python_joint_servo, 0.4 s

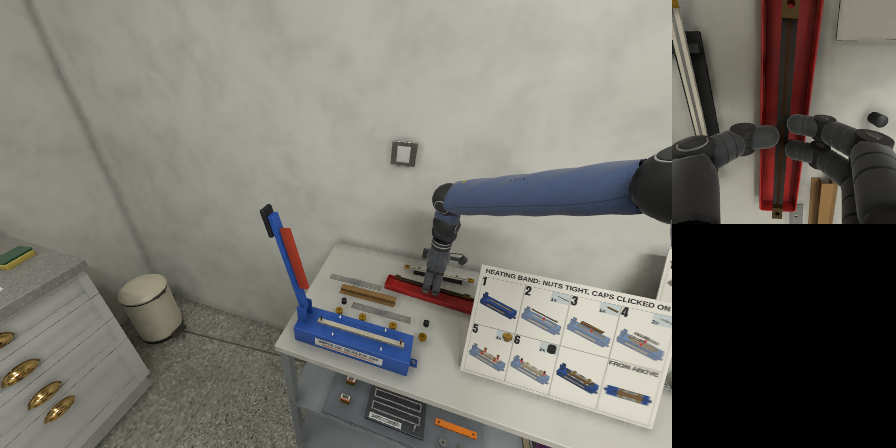R joints 99 24 -125 77 -61 15 -21, 908 -202 46, 0 0 -100, -97 26 0, 7, tips 0 -17 159, 15 12 160, -15 12 160. Torso joints 730. Camera 147 9 767, 83 14 -54, 16 -99 0
arm.servo_j([1.730, 0.414, -2.189, 1.340, -1.062, 0.257, -0.364])
arm.gripper.move(0.007)
arm.move_thumb(0.000, -0.017, 0.159)
arm.move_index(0.015, 0.012, 0.160)
arm.move_middle(-0.015, 0.012, 0.160)
torso.move(0.730)

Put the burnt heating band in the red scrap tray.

arm.servo_j([1.707, 0.406, -2.189, 1.329, -1.050, 0.243, -0.363])
arm.gripper.move(0.000)
arm.move_thumb(0.000, -0.011, 0.156)
arm.move_index(0.015, 0.008, 0.158)
arm.move_middle(-0.015, 0.008, 0.158)
